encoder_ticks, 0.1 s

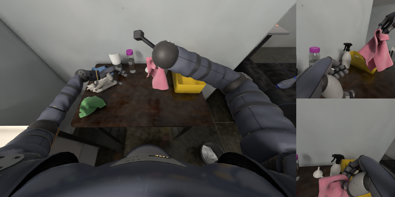R joints 71 22 -65 120 20 -115 105, 546 -55 992, 42 19 -89, 79 -56 26, 4, tips 15 40 122, 21 59 124, 5 59 124, -12 56 122, -27 57 109. L joints 32 40 -28 79 117 -58 -27, 567 162 835, -18 -78 -59, -81 46 -37, 45, tips 15 -17 124, 21 -77 126, 4 -77 126, -13 -78 121, -27 -80 109. Torso joints 604. Base. Head 0 57. Camera 120 0 1301, 54 0 -84, 0 -100 0
2857,2299,1305,3416,2278,738,3242,4,15,40,122,21,59,124,5,59,124,-12,56,122,-27,57,109,2407,2501,1726,2951,3374,1389,1739,45,15,-17,124,21,-77,126,4,-77,126,-13,-78,121,-27,-80,109,604,0,0,2048,2049,2701

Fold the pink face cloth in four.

2931,2314,1255,3387,2389,738,3367,0,17,48,119,20,55,123,4,57,123,-12,57,122,-27,57,109,2395,2481,1724,2956,3387,1427,1801,48,15,-15,124,21,-78,126,4,-78,126,-13,-79,121,-27,-81,109,604,0,0,2048,2049,2701
